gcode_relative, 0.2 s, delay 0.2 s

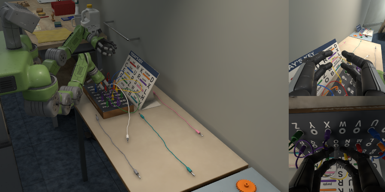R 536 314 108, 49 0 -87, 0 100 0, 12, tips 18 -14 146, 18 14 147, -18 7 147, -18 -11 147. L 619 400 318, 54 -78 -33, -82 -57 0, 22, tips 18 19 146, 18 -19 147, -18 -19 146, -18 18 147. Base. Camera -60 -1360 1051, 40 78 -49, 89 -45 1

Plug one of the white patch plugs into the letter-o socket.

T1 G91 G1 X0.3 Y0.5 Z0.6 A0.0 B0.0 C0.0 S12.7
T2 G91 G1 X0.0 Y0.0 Z0.0 A0.0 B0.0 C0.0 S21.5
